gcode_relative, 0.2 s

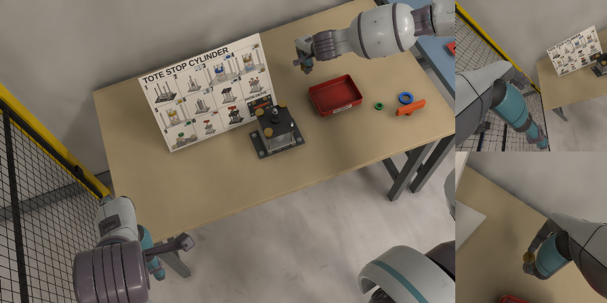R 896 -179 65, -1 0 -100, 96 -27 -1, 10, tips 22 35 153, 24 77 155, 9 55 79. L 434 551 596, 0 0 -100, -100 0 0, 119, tips 21 14 152, 30 -130 154, 6 -130 154. Base. Camera 121 444 1350, 44 -14 -89, -52 -85 -12

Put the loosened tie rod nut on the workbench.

T1 G91 G1 X6.3 Y-5.2 Z-16.8 A0.3 B0.0 C1.8 S0.0
